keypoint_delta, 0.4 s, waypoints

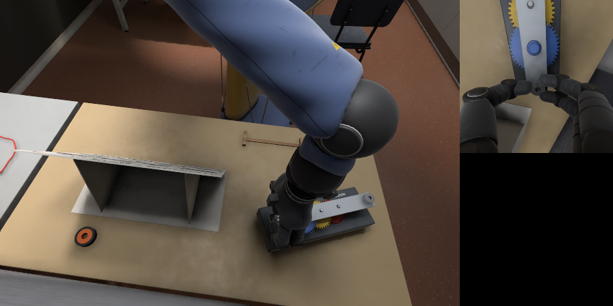R 141 550 157, 0 100 -1, 9 -1 -100, 11, tips 0 -19 158, 15 13 160, -15 17 160. Base. Camera 1472, 4 85 53, 100 -4 0

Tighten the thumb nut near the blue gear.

R500500500500500505499500495t500497500i500503500m500503500 B500500500
